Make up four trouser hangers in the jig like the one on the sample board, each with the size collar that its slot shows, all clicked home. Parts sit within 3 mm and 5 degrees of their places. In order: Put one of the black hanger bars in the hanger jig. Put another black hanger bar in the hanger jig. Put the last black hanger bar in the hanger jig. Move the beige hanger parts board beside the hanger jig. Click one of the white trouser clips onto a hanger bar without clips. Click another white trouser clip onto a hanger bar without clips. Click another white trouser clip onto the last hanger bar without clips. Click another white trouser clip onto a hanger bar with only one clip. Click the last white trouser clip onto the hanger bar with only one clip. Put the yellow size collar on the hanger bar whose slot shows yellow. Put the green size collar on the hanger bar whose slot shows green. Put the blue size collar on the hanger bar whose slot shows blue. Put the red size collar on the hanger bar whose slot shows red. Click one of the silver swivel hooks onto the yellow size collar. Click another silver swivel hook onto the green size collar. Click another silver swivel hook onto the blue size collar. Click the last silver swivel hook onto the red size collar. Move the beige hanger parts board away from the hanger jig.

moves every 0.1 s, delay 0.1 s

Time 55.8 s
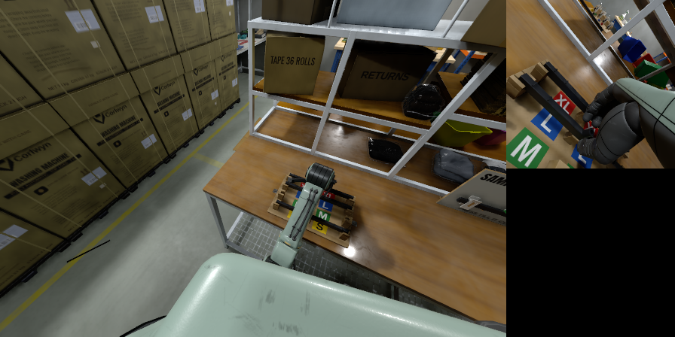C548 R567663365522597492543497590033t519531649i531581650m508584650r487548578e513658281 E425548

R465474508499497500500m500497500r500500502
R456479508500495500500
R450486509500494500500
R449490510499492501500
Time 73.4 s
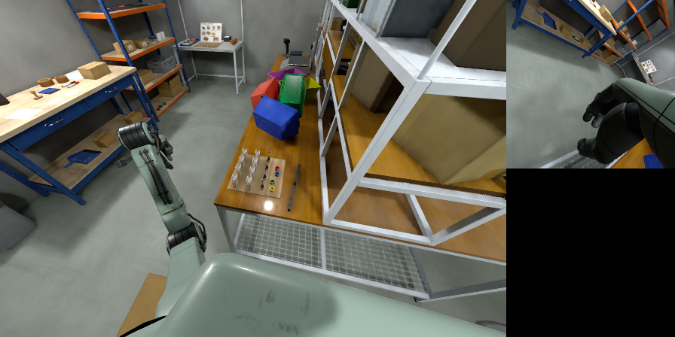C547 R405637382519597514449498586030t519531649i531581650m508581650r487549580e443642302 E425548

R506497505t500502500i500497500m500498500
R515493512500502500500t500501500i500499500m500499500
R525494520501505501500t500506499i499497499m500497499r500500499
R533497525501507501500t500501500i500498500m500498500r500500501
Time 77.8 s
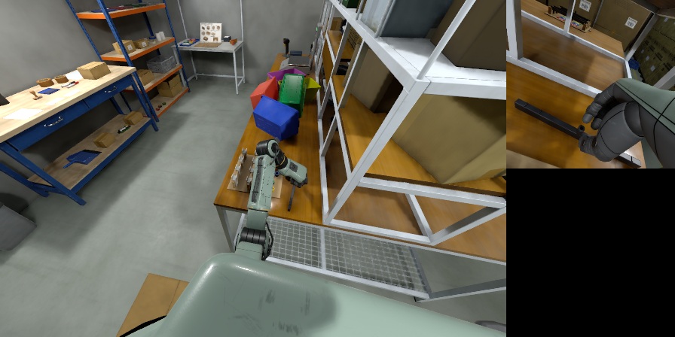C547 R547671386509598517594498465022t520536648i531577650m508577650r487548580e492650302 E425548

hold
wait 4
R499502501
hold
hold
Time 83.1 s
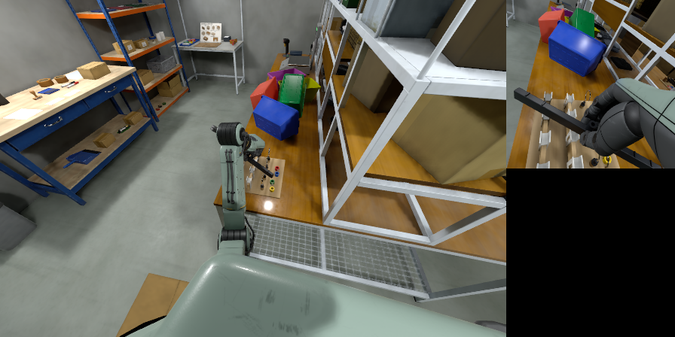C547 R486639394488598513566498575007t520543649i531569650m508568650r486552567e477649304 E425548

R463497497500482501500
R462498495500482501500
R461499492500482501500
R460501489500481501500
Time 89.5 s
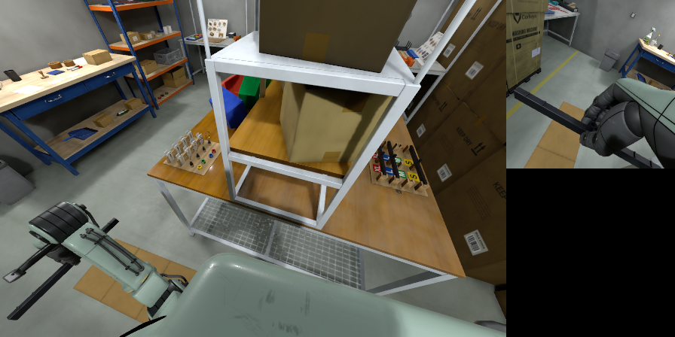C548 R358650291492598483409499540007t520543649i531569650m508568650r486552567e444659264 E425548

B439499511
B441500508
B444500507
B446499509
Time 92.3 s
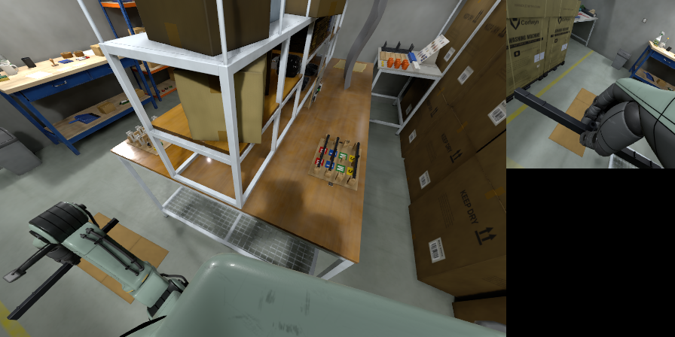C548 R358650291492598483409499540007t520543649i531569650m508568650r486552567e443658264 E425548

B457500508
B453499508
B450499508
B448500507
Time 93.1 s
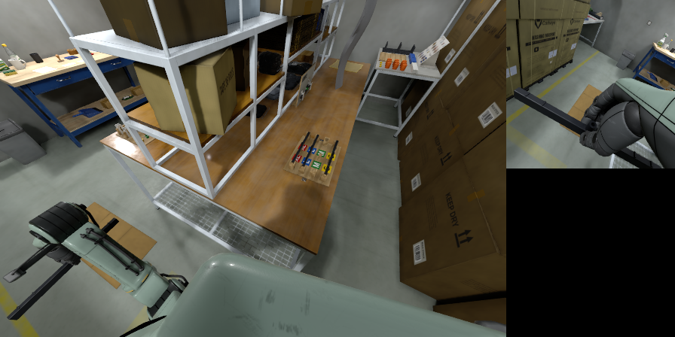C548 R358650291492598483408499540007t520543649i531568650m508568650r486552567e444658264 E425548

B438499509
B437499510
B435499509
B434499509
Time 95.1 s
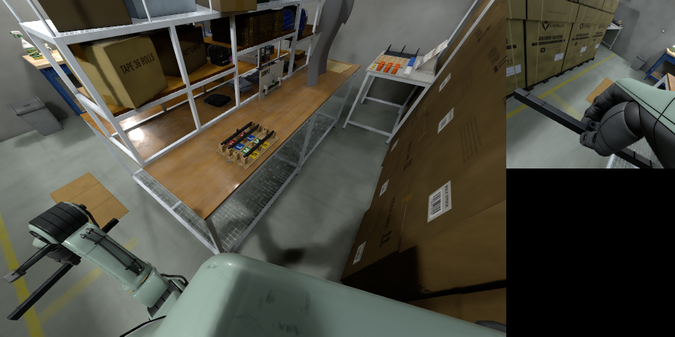C548 R358650291492598483409499540007t520543649i531568650m508568650r486552567e443659264 E425548

B465500506
B469500505
B473500505
B477500505
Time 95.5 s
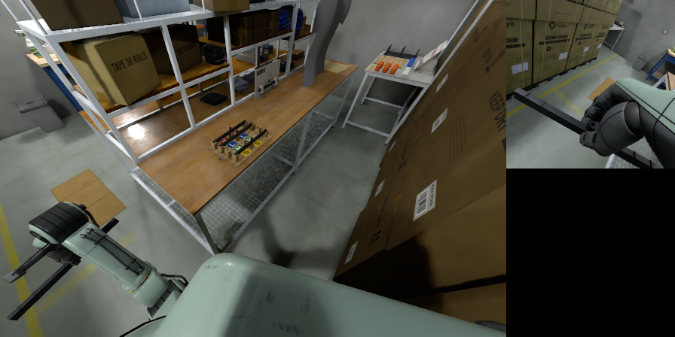C548 R358650291492598483409499540007t520543649i531568650m508568650r486552567e442659264 E425548

B481500504
B485500502
B489500502
B493500501
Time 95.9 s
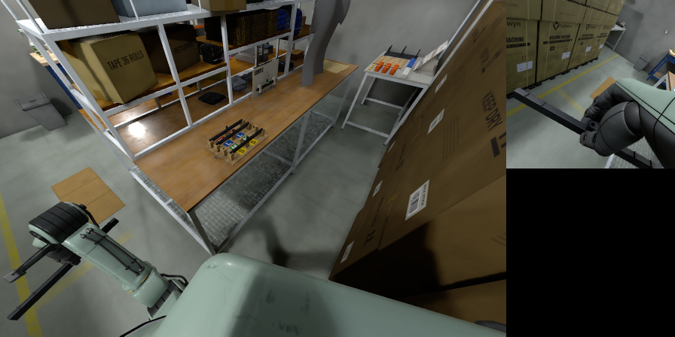C548 R358650291492598483409499540007t520543649i531568650m508568650r486552567e441659265 E425548

hold
B502500496
B505500491
B506500484
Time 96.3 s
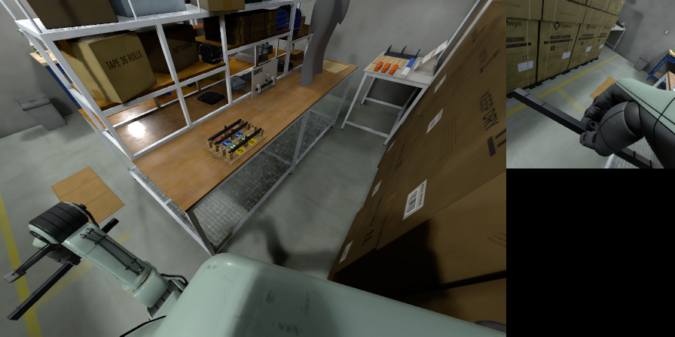C548 R358650291492598483409499540007t520543649i531568650m508568650r486552567e441659265 E425548

B508500478
R501500501 B511499472
R500500501 B514499467
B516499463
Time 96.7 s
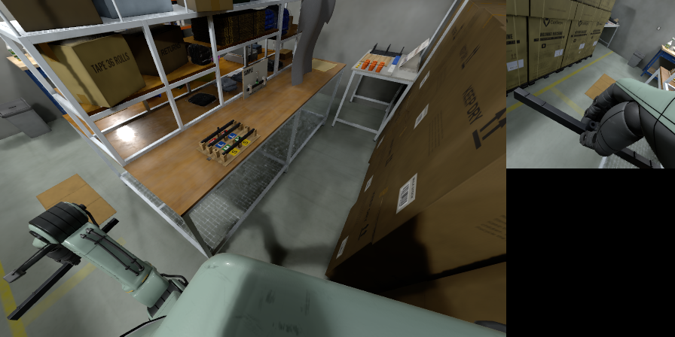C548 R358650291492598483409499540007t520543649i531568650m508568650r486552567e440659266 E425548

R499500501 B518499458
B519499453
B521499448
B523499445
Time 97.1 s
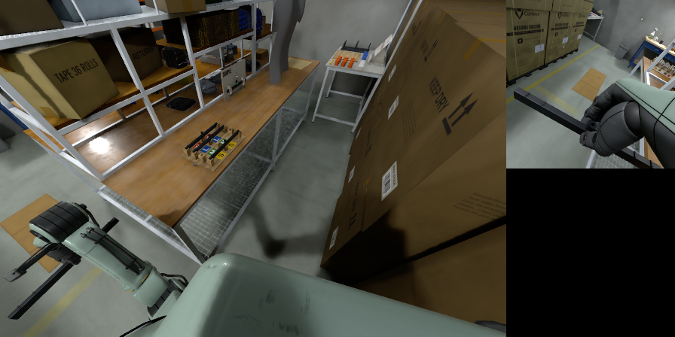C548 R358650291492598483408499540007t520543649i531568650m508568650r486552567e441658267 E425548

R500500501 B524498442
B525498439
B526498437
B527498436
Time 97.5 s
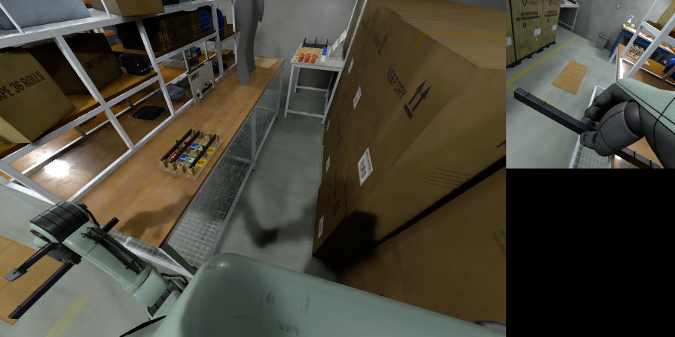C548 R358650292492598483408499540007t520543649i531568650m508568650r486552567e441658267 E425548

B527498435
B527498434
B527498433
B527498434
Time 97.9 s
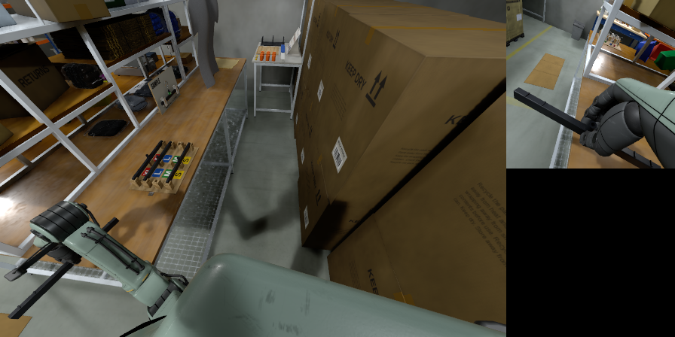C548 R358650292492598483408499540007t520543649i531568650m508568650r486552567e441658267 E425548

B527498435
B526498437
B525498439
B524498441
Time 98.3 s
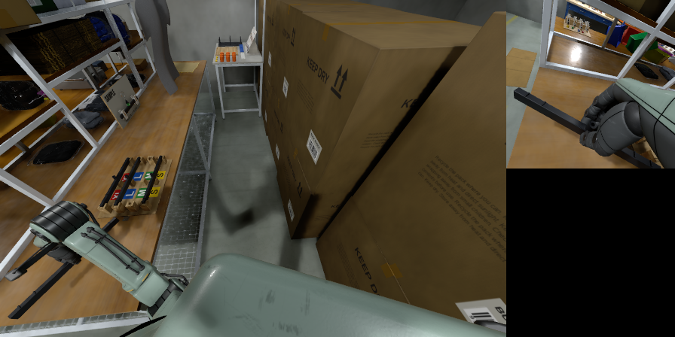C548 R358650292492598483408499540007t520543649i531568650m508568650r486552567e441658267 E425548

B523498445
B521498449
B519499453
B518499457
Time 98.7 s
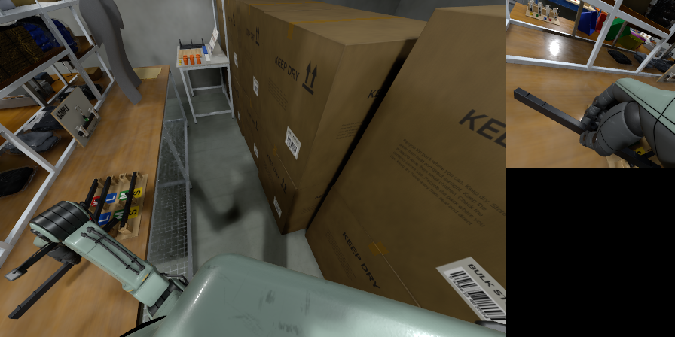C548 R358650292492598483408499540007t520543649i531568650m508568650r486552567e441658266 E425548

B516499460
R500500499 B513499466
B511499471
B509499477
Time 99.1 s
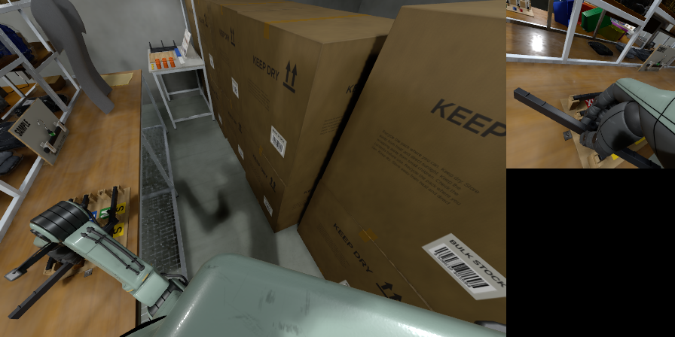C548 R358650291492598483408499540007t520543649i531568650m508568650r486552567e441658266 E425548

B506499483
R500499499 B504499489
B502499493
hold
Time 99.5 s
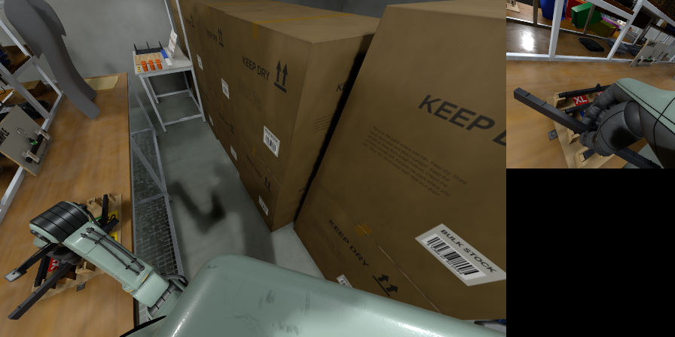C548 R358650291492598483408499540007t520543649i531568650m508568650r486552567e441658265 E425548

hold
B500500500 E501500
E514499
E540497
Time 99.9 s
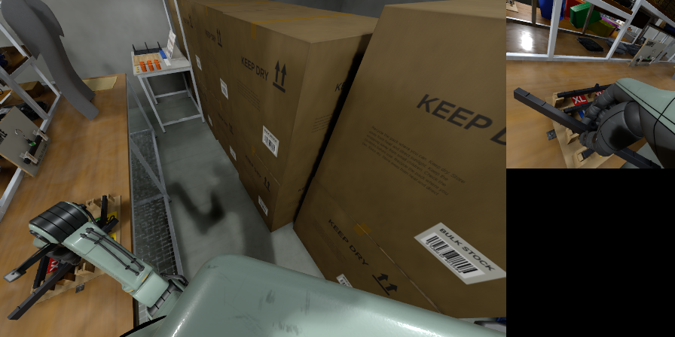C548 R358650292492598483409499541007t520543649i531568650m508568650r486552567e441658265 E426548

E572494
E604492
E627491
E640490
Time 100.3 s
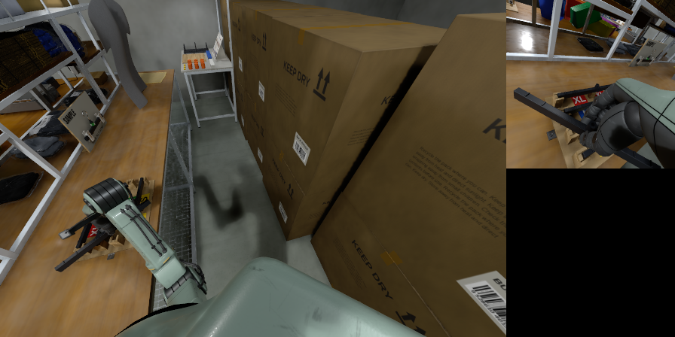C546 R385650334487598487427499568007t520543649i531568650m508568650r486552567e454659281 E444546

E640490
E628491
E605493
E573495
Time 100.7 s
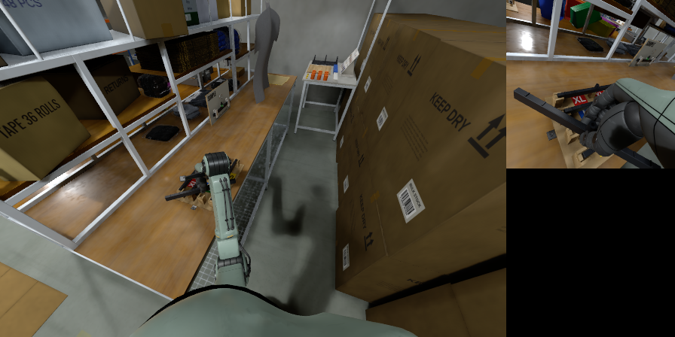C544 R461651379482598497478499598007t520543649i531568650m508568650r486552567e489660297 E479544

hold
hold
hold
hold
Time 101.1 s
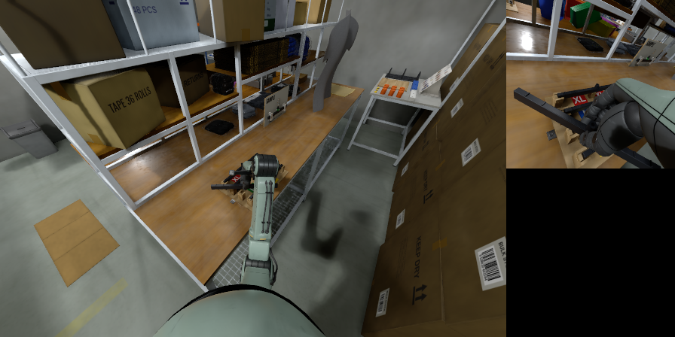C543 R489651383481598500497499600007t520543649i531568650m508568650r486552567e502660297 E490543

hold
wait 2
R504498509500498500500
R509496519500494500500
R512497525500489500500
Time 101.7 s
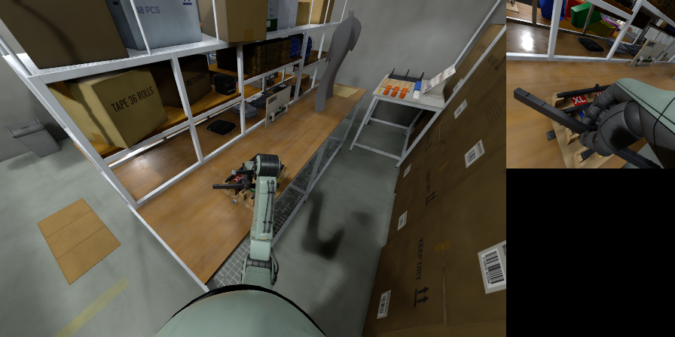C543 R491651386481598500494499600007t520543649i531568650m508568650r486552567e504657301 E490543

R513499526501485500500
R513501524501483499500
R512502522502482499500
R511503522502482500500
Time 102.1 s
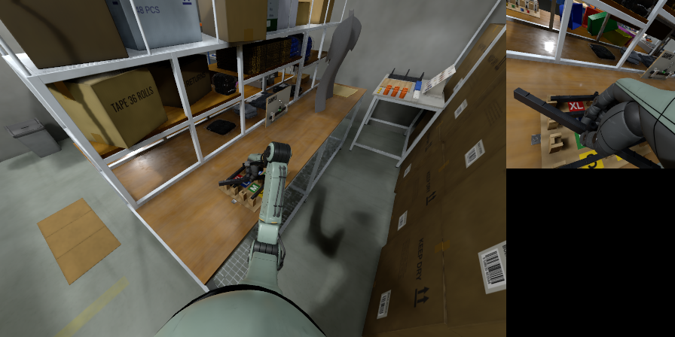C543 R496651396483598496471499596007t520543649i531568650m508568650r486552567e509650310 E490543

R510504523501483500500
R510505523501483499500
R510506522501483499500
R509507521501483500500
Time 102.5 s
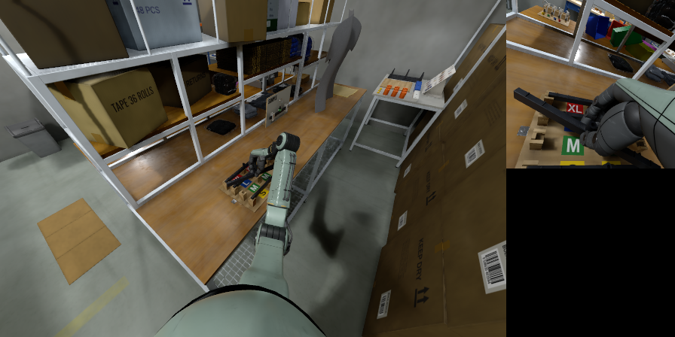C543 R501653406485599492446499584007t520543649i531568650m508568650r486552567e515639319 E490543

R509508521502483500500
R509513519502485499500
R509517517501487499500
R506518513501491500500
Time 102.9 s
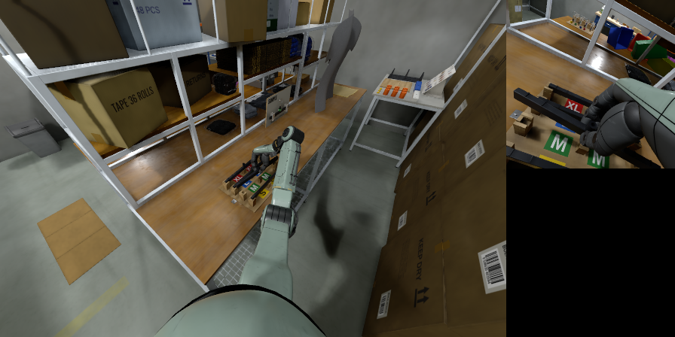C543 R506658414488599489427498568007t520543649i531568650m508568650r486552567e518626328 E490543

R502517506
R500513502
R500506500501500499500
hold
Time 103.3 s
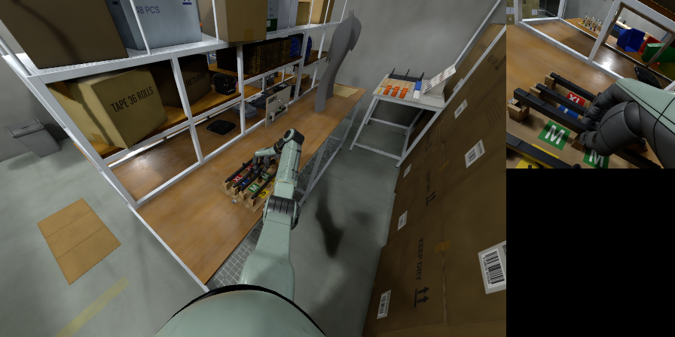C543 R507665417488599489423498564007t520543649i531568650m508568650r486552567e519625329 E490543

hold
hold
hold
hold
R499498499
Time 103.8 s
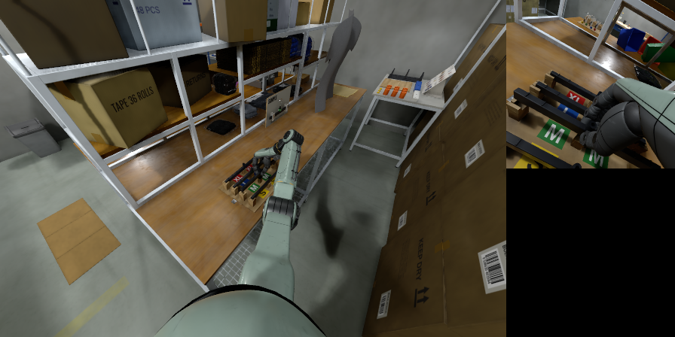C543 R507665417489599490423498563007t520543649i531568650m508568650r486552567e519625329 E490543

hold
hold
hold
R501501502501499500500
R502503503503497499500
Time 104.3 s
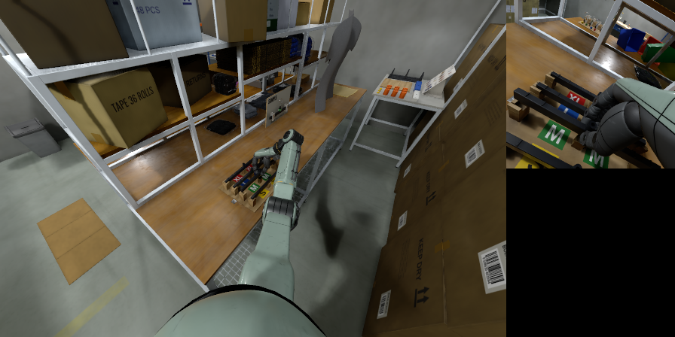C543 R507665417489599490422497563007t520543649i531568650m508568650r486552567e519625329 E490543

R502507502
R501511500
R500509499
R498506499
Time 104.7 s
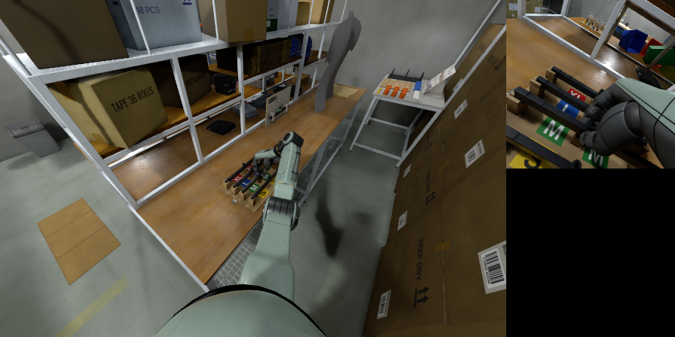C543 R508669418490599492421497561007t520543649i531568650m508568650r486552567e519626329 E490543

R499507500498500502500
R501509501496500503500
R501507500497500502500
hold
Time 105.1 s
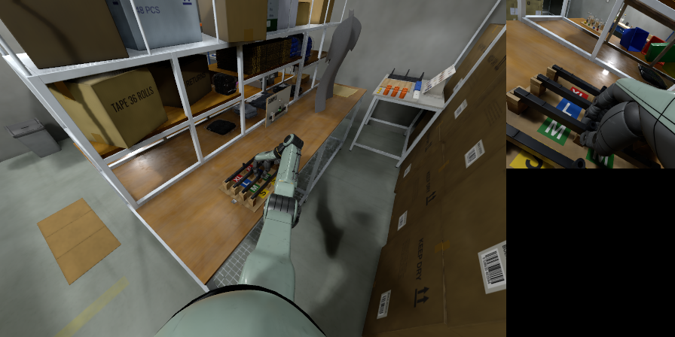C543 R508671418487598488421497561007t520543649i531568650m508568650r486552567e520622330 E490543

hold
R500499500t501513496i498492497m500492497
R501498500t500505499i499497499m500497499
Rt500499500i500501500m500501500
hold
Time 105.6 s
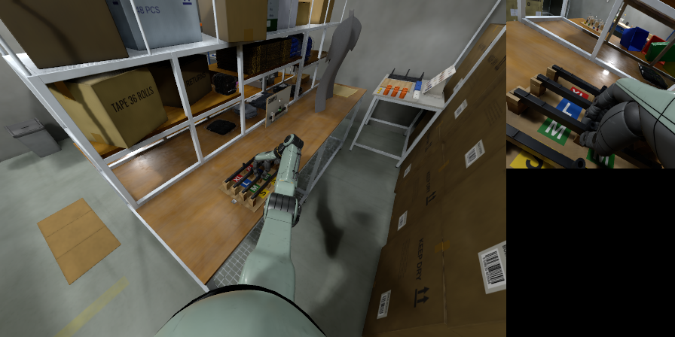C543 R508671418487598488421497561008t520542649i530569650m508568650r486552567e520622330 E490543

Ri500501500
Rt500499500m500501500
R500499500t500497500i500503500m500503500
Rt500494499i500507499m500507499r500498504
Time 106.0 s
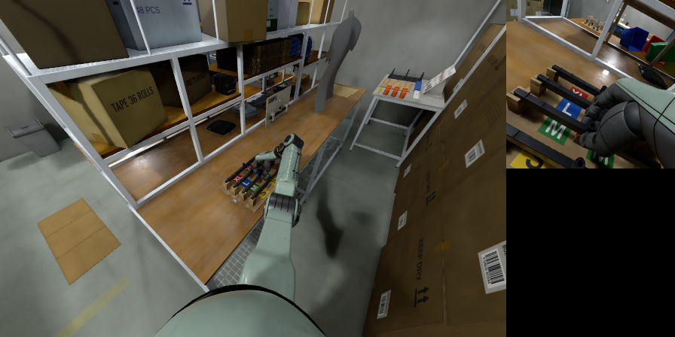C543 R508671418487598488421497562012t519540649i531571650m508571650r486552567e520622330 E490543

Rt500492500i500510500m500510500r500498506
Ri500507500m500508500r500499506
Rt500496500m500504500r500499507
Rr500499506
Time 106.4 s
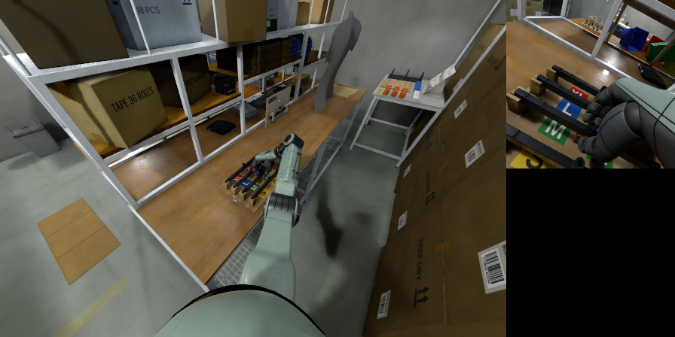C543 R508671418487598488421497562029t519532649i531580650m508581650r487550573e520622330 E490543

R500494500r500498505
R501484500
R504474498
R508467495500501500500
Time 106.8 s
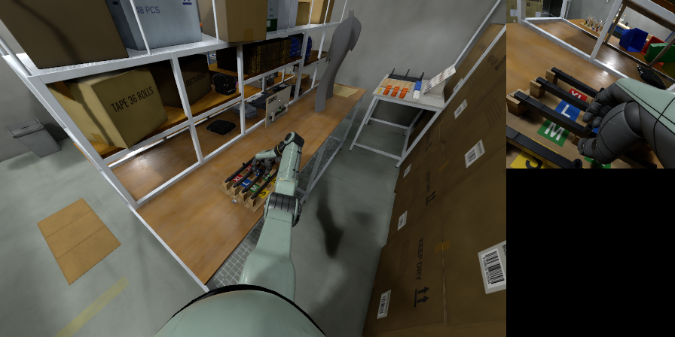C543 R508666418487598488421497562030t519532648i531580650m508581650r487548579e520621331 E490543

R516465490500503500500
R525468484499505500500
R527475483499505501500
R524483486499503501500
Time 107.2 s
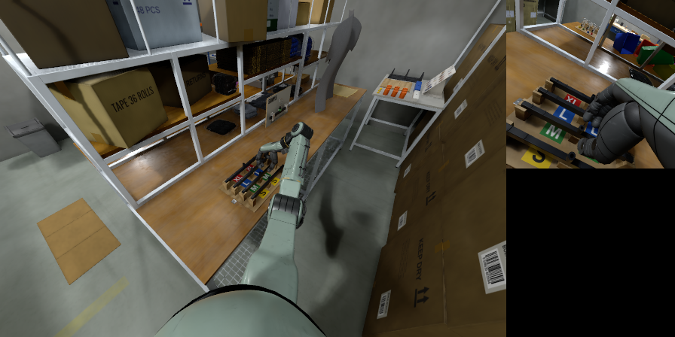C543 R517651413487599490425497566030t519532648i531580650m508581650r487548579e525624328 E490543

R516491491499501500500
R506497496
hold
R500500500
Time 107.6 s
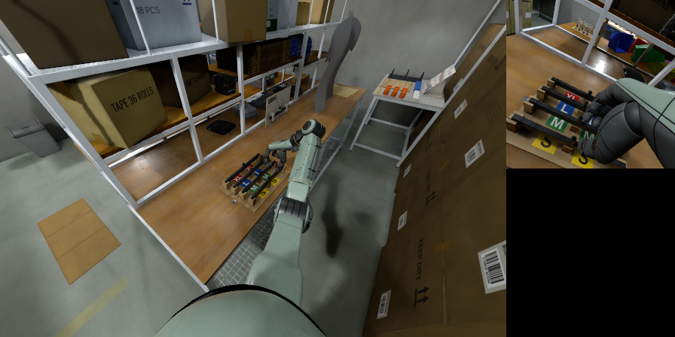C543 R522648409486598490426497567030t519531648i531580650m508581650r487548579e528624327 E490543

hold
B500500501
B498500505
B497500511
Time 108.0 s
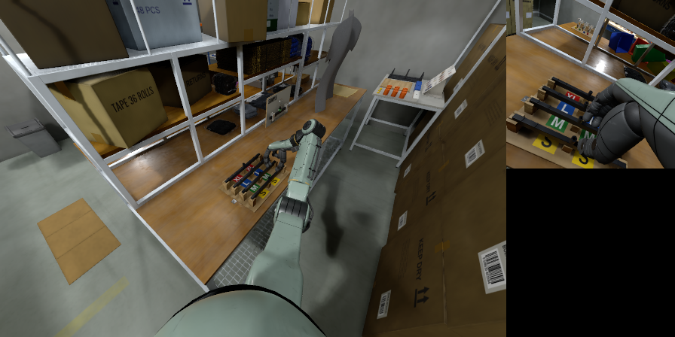C543 R522648409486598489426497567030t519531648i531580650m508581650r487548579e527623327 E490543

B496500516
B494500521
R499500500 B492500525
R499500500 B491500530
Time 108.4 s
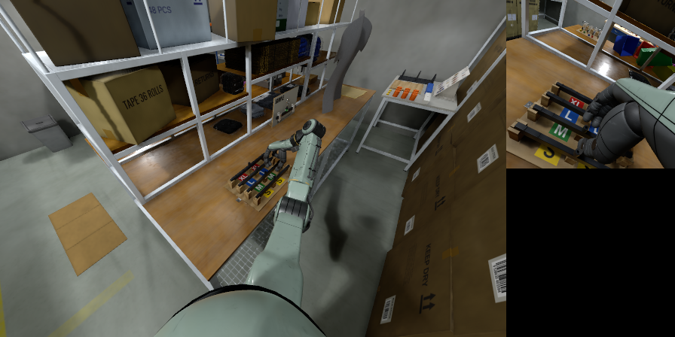C543 R522648409486598489426497567030t519531648i531580650m508581650r487548579e527623327 E490543

B490500535
R499500500 B488500540
B487500543
R499499499 B486499547
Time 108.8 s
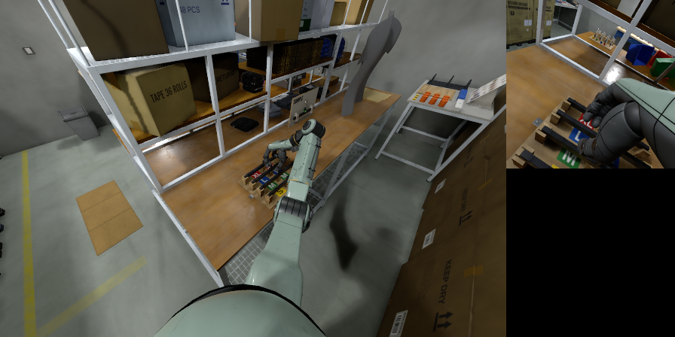C543 R522648409486598489426497567030t519531648i531580650m508581650r487548579e526623327 E490543

B485499551
R499500500 B484499554
B483499556
B482499560
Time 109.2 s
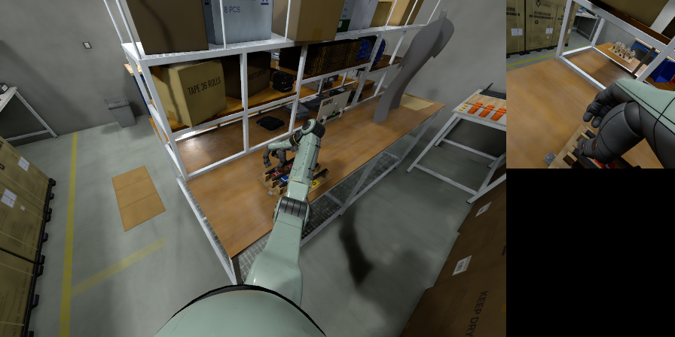C543 R522648409486598489426497567030t519531648i531580650m508581650r487548579e525623327 E490543

B482499562
B481499564
B480499566
B480499567
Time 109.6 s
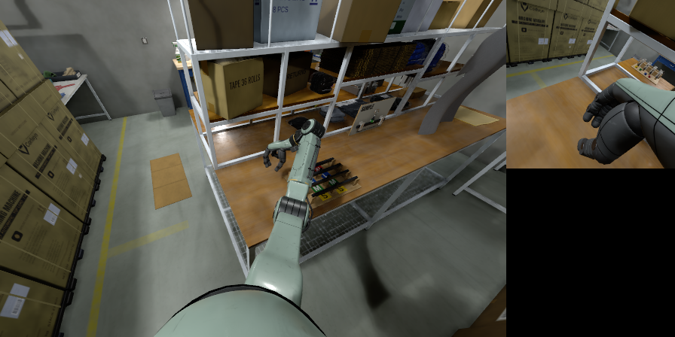C543 R522648409486598489426497567030t519531648i531580650m508581650r487548579e525623327 E490543

B480499568
B480498569
R499500500 B480498569
B480498567
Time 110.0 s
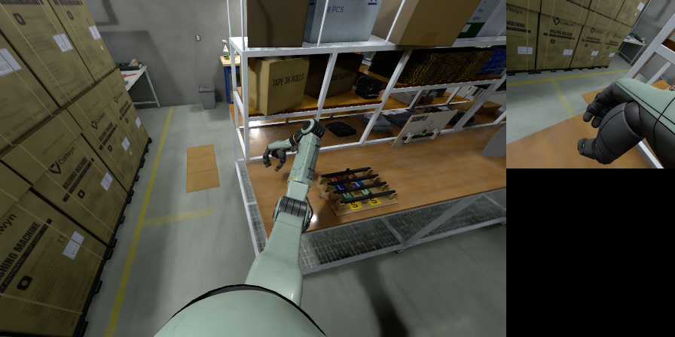C543 R522648409486598489426497567030t519531648i531580650m508581650r487548579e525623327 E490543

B480498566
B480498566
B481498564
B481498562
